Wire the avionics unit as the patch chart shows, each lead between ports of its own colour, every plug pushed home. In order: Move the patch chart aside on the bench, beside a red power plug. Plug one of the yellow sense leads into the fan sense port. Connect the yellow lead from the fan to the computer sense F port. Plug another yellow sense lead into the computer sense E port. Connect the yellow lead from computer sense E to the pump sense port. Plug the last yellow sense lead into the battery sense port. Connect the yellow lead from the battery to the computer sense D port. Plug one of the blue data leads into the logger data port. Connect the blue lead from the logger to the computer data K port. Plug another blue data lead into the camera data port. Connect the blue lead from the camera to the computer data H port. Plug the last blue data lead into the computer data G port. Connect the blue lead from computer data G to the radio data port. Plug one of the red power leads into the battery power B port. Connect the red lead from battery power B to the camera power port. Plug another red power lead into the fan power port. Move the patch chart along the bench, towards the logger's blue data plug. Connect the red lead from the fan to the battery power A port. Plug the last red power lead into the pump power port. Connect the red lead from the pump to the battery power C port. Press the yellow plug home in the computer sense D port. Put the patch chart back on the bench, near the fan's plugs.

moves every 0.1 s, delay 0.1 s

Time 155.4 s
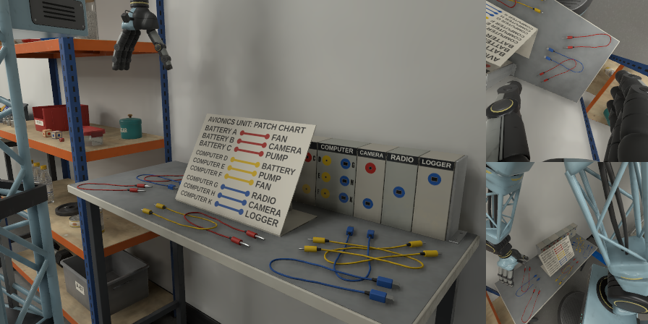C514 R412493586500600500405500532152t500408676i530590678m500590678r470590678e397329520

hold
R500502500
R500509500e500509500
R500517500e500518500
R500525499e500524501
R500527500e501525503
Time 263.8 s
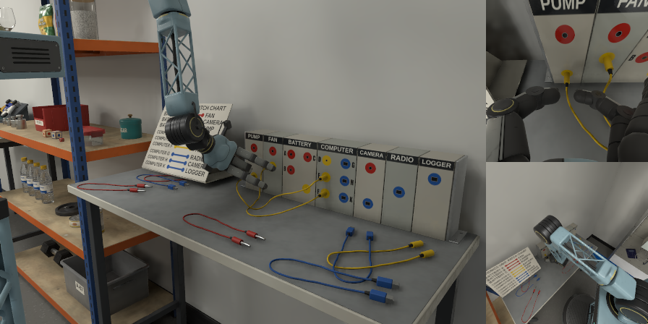C514 R493577554554557562572508431021t500477658i530624657m500521660r470624657e437425534

R460481492e479483508
R455479490e477482508
R455478485e480481505
R461479477e486484502
R481482465e502490496
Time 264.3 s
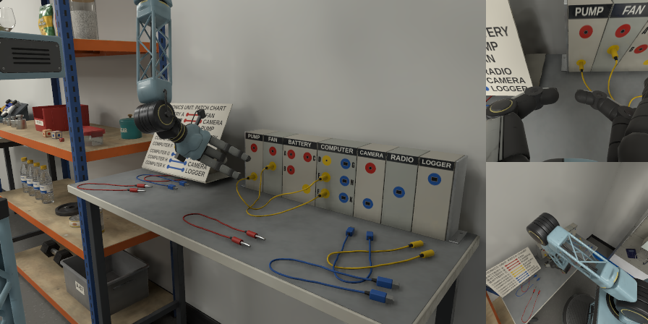C514 R472567548554557562572507431025t500475658i530624657m500523660r470624657e428417537

R503488456e517500491
R523496454500501500500e527506487
R534501456499503499500e530510485
R539503460498504499500e530509483
R540504461497504499500e529508482
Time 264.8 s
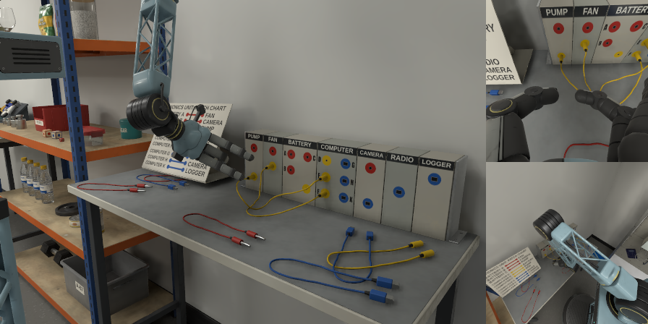C514 R478563526556558560570506429025t500475658i530624657m500523660r470624657e435416533

R542505462497504499500e527508483
R542506463497504499500e526511482
R543506465497505499500e524508483
R543506465497505499500e523509482
R544506466497505499500e522510482
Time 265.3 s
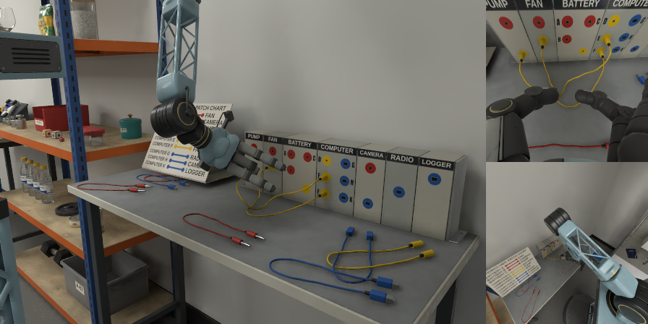C514 R498565509560559554566502424025t500475658i530624657m500523660r470624657e449421523

R543507467497504499500e521510483
R543506467497504499500e521509482
R544507466497505499500e520510482
R544507467497505499500e520510480
R544507467497505499500e518510482
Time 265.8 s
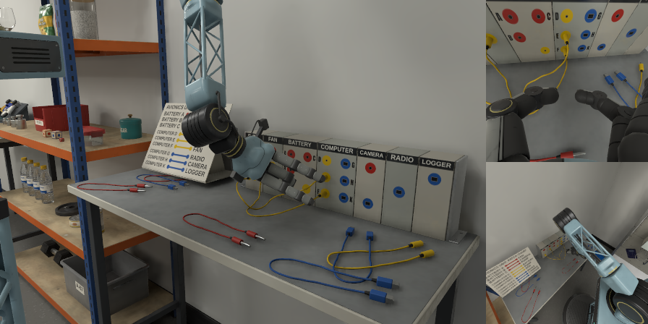C514 R521569491565561546560497420025t500475658i530624657m500523660r470624657e461426514

R544507467497505499500e518511481
R544507467497505499500e518511480
R543507468497505499500e517512480
R543508468497505499500e516513481
R544507467496505499500e515514481
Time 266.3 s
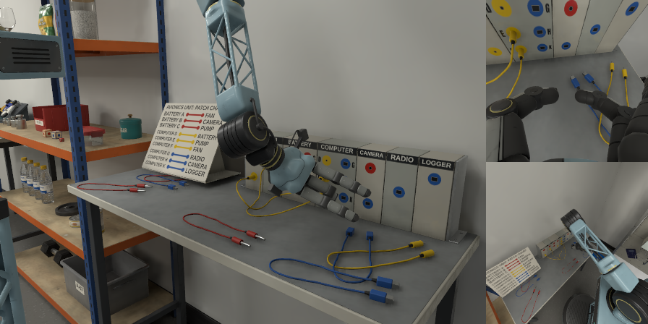C514 R546574472569562538553492415025t500475658i530624657m500523660r470624657e471432503

R544507467496505499500e515514480
R543508467497504499500e515515479
R543508467497505499500e514515479
R543509467497505500500e514518478
R543508470497505500500
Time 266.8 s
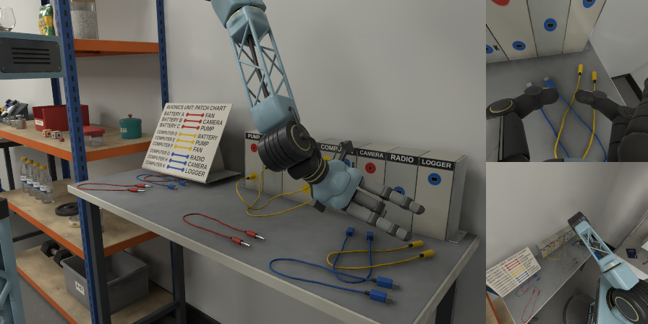C514 R569578455573562529546487412025t500475658i530624657m500523660r470624657e479439491

R539509472497504499500
R533510475497504499500
R524513481497504499500e506520489
R516514489
R507510495499502500500
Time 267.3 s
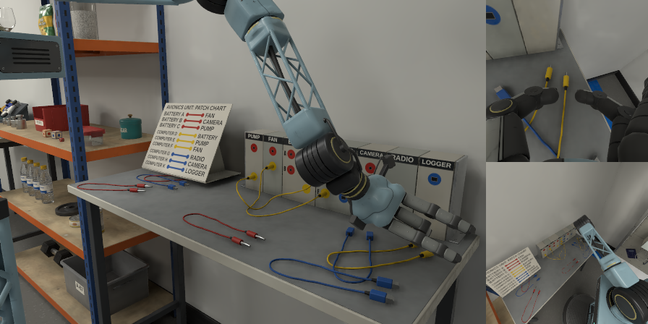C514 R586584442574563521540483410025t500475658i530624657m500523660r470624657e485448480

hold
hold
hold
hold
hold
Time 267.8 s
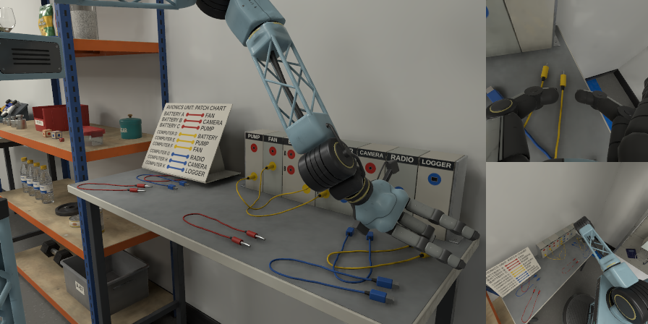C514 R587586441575563520539483409025t500475658i530624657m500523660r470624657e486451479

R513505505500499500500
R524512509
R523520509500499500500e503524492
R514525505e501528495
R505522503
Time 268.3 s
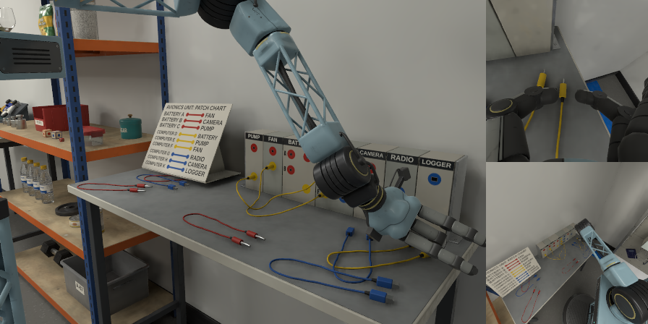C514 R595592444574564521540483410025t500475658i530624657m500523660r470624657e487456476

R501518501
R500510500
hold
Rt500500501
hold
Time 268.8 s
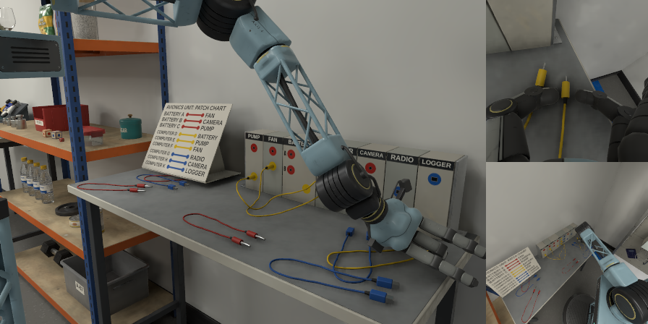C514 R596597445574563522540484410024t500475657i530624657m500523660r470624657e487463475

hold
R499502499
R498501499t500502500m500498500
Rt500505500m500495500
Rt500505500
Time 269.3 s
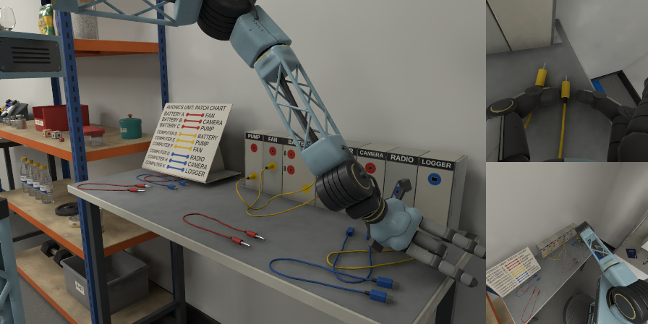C514 R596597445574563522540484410023t500476658i530624657m500522660r470624657e487463475

Rm500495500
Rt500504500m500495500
Rm500495500
Rt500504499m500495500
Rt500504499m500495500
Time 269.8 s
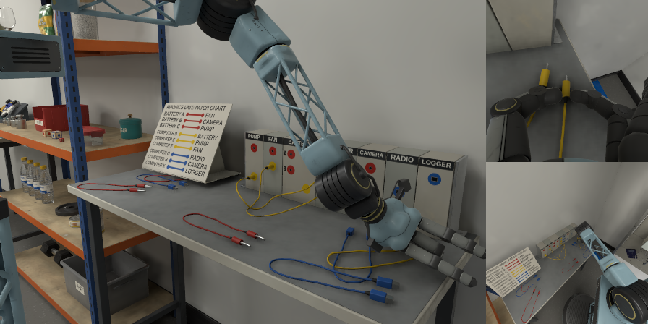C514 R595597445574563521540484410010t500481658i530624657m500514660r470624657e487463475

Rt500504500m500495500
Rt500501500m500498500
Rt500508496i500497503m500487493r500497502
Rt500516490i500493506m500476483r500493506
Rt500522485i500493506m500467474r500492506
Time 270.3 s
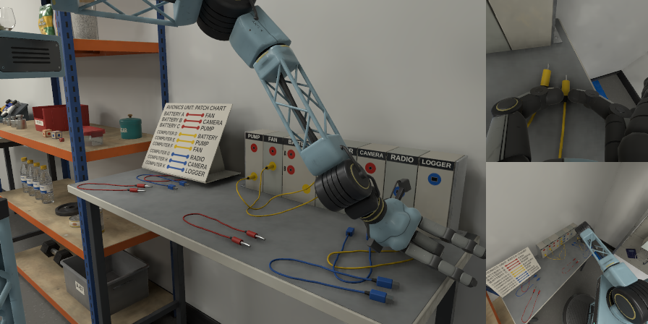C514 R595597444574563521540483410006t500482659i530623658m500512661r470622659e487463475

R499499500i500492506r500492506
R499496500i500492506r500492506
R498492499t500523484i500492506m500467475r500492505
R497488498i500492505r500492505
R495484498t500524483i500492505m500467474r500492505
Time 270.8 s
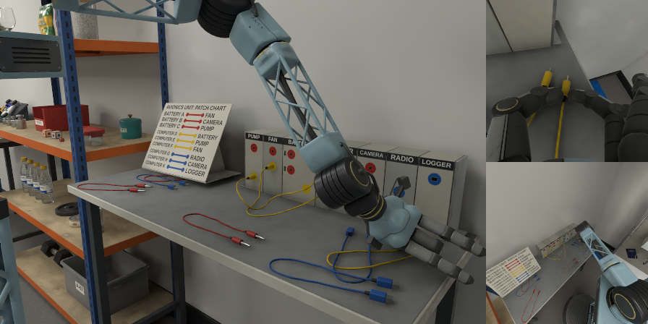C514 R595595444574563521540483410005t500482660i530611668m500511661r470609668e487461475

R494483498i500492505r500492505e498486507
R495488498i500492505r500492505e498491506
Ri500494503r500492504e499498503
hold
hold
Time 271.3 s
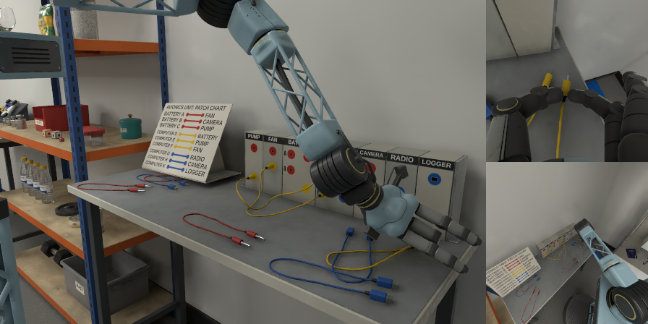C514 R593589443574563521540483410005t500482660i530600674m500511661r470599675e486456478

Ri500497501r500498501
hold
Re503496495
Re506490486
Re508484477
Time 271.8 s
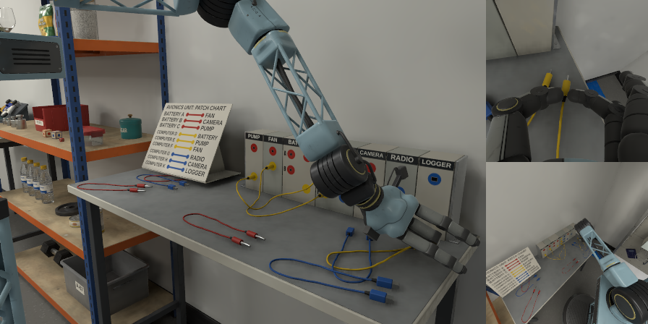C514 R593590443574563521540483410005t500482660i530596676m500511661r470595676e486456477

Re509482472
Re509483469
Re508484469
R500499500500499500500e507485468
Re506486467
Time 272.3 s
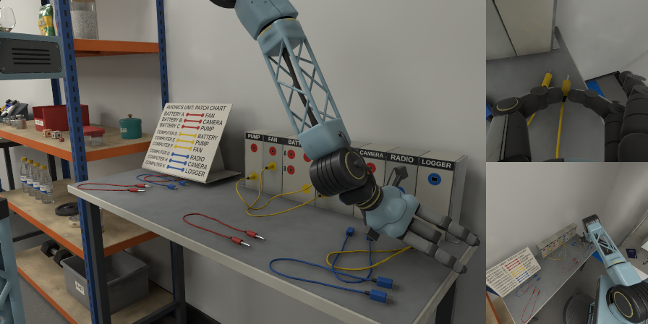C514 R593589443575563521540483410005t500482660i530596676m500511661r470595676e490448464

Re506489467
Re505490466
Re504491467
Re503493468
R500499499e502493467
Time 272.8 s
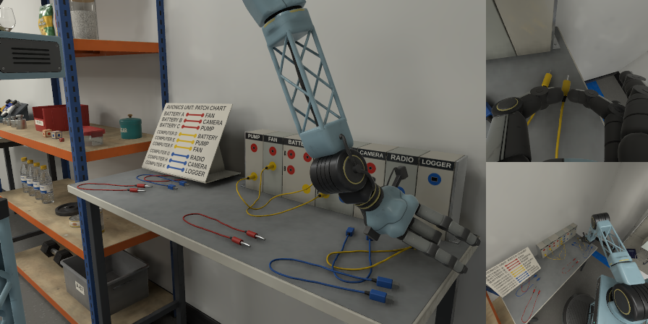C514 R593590443575563521540482410005t500482660i530596676m500511661r470595676e493442448

R500499499e502496467
Re501496466
Re500497466
Re499498468
Re499501469
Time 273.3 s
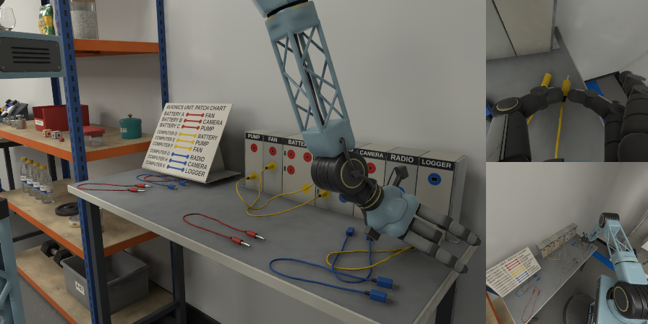C514 R593589443575563521540482410005t500482660i530596676m500511661r470595676e494440432

Re498501469
Re498504468
Re497504469
Re496504469
Re496506470
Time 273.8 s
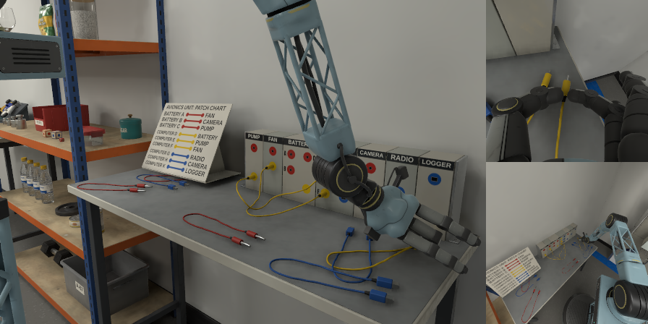C514 R593589443575563521540482410005t500482660i530596676m500511661r470595676e493441417

R499500499500500500500e496508471
Re495508471
R499498500e495506475
R498486500e495492483
R497472500
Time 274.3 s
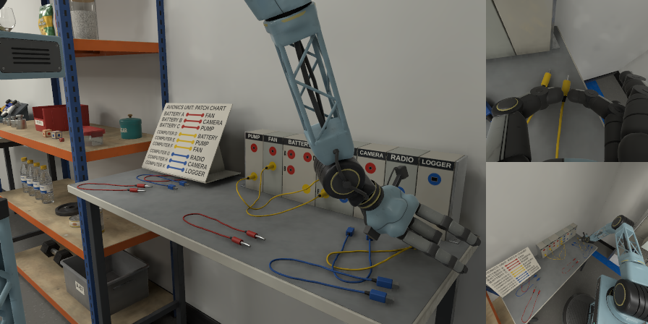C514 R593589443575563521540482410005t500482660i530596676m500511661r470595676e490444404

R495460500500499500500
R494455500
R495452500
R495451501500498501500
R494451501498498505500
